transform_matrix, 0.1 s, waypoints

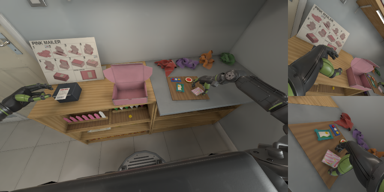R 494 -459 34, 0 0 -100, 94 34 0, 75, tips 15 2 124, 23 92 125, 6 92 125, -10 40 66, -21 39 59. L 460 406 190, 29 -92 -26, -95 -30 0, 41, tips 15 -19 124, 23 -75 125, 6 -75 125, -10 -41 66, -21 -39 60. Base. Head -8 52. Camera 95 -11 542, 61 -9 -79, -14 -99 0
right matrix: -0.345 0.939 -0.003 0.494 0.939 0.345 0.001 -0.459 0.002 -0.002 -1.000 0.034; gripper: 0.075; thumb: 0.015 0.002 0.124; index: 0.023 0.092 0.125; middle: 0.006 0.092 0.125; ring: -0.010 0.040 0.066; little: -0.021 0.039 0.059
left matrix: 0.078 -0.953 0.293 0.460 -0.249 -0.303 -0.920 0.406 0.965 -0.001 -0.261 0.190; gripper: 0.041; thumb: 0.015 -0.019 0.124; index: 0.023 -0.075 0.125; middle: 0.006 -0.075 0.125; ring: -0.010 -0.041 0.066; little: -0.021 -0.039 0.060
base: 0.000 0.000 0.000
head: -0.141 0.906

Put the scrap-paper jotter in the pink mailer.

right matrix: -0.332 0.943 0.001 0.494 0.943 0.332 0.004 -0.459 0.004 0.002 -1.000 0.024; little: -0.021 0.040 0.059
left matrix: 0.072 -0.954 0.291 0.460 -0.254 -0.300 -0.920 0.405 0.965 -0.008 -0.264 0.190
head: -0.140 0.902
